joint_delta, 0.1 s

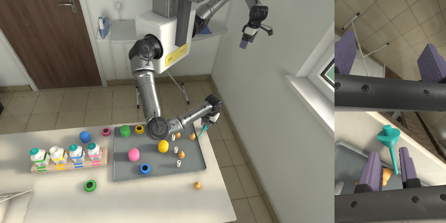R joints 52 34 -74 113 59 -97 -21, 422 -113 72, 0 -1 -100, 100 9 0, 28. L joints -16 116 26 130 115 -81 47, 355 346 370, 0 0 -100, 0 -100 0, 94. Torso joints 343. Base. Camera 635 -803 940, -38 53 -76, 77 63 5

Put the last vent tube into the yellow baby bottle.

R500484497492495497508500 L501499500499500499499500 B500500500
